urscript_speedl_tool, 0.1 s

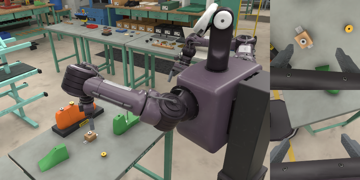R 228 662 1266, -38 87 -32, -64 0 77, 110. L -252 683 928, 1 100 0, 27 0 -96, 90. Base. Camera 820, -2 48 88, 100 5 0

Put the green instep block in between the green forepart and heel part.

speedl(in_tool([0.000, 0.000, 0.000, 0.00, 0.00, 0.00]), a=5) # right
rq_move(0) # right
speedl(in_tool([-0.122, 0.073, 0.000, -0.01, 0.03, 1.92]), a=5) # left
rq_move(46) # left
set_base([0.000, 0.000, 0.00])
